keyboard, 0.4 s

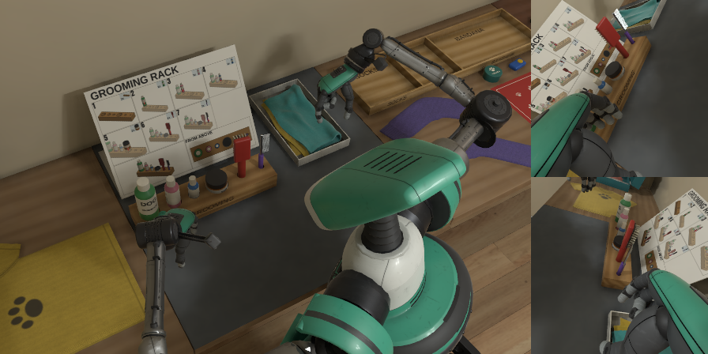R 207 1086 1101, 7 95 -30, -98 0 -21, 37, tips 15 11 125, 15 83 125, 6 43 74, -10 40 66, -21 39 60. L -145 1109 712, 0 100 0, -16 0 -99, 75, tips 15 -2 124, 21 -92 126, 4 -92 126, -13 -92 122, -28 -94 107. Base. Camera 1272, 2 77 63, 100 -3 0

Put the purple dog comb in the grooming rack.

R> d43 r9 s13 i8 e4 j3 z6 thumb 0 -3 0 index 0 3 0
